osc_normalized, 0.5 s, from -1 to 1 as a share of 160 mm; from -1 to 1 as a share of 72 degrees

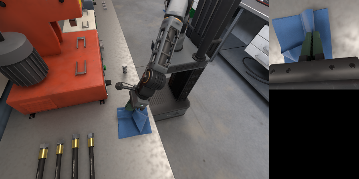R 474 445 53, 51 4 -86, -8 -99 -10, 2. Camera 525 728 578, -15 -58 -80, -97 24 1

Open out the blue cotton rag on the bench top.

[-0.024, -0.309, 0.014, 0.057, -0.001, 0.008, 0.91]
